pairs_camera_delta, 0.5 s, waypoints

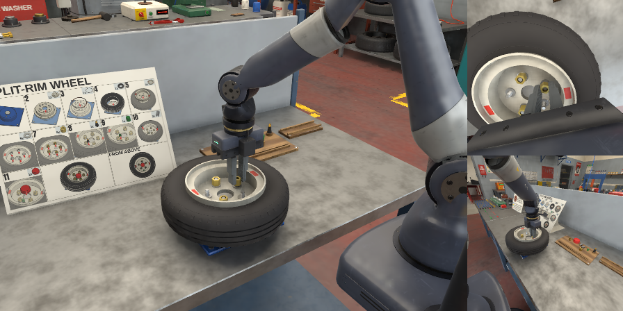R 8 51 917, -1 88 48, 83 -26 50, 16. Base. Camera 573, 2 -88 -48

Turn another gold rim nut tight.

position x=+1 y=+1 z=+0 rotation rx=-1.1 ry=+59.9 rz=+32.9 grip=-7
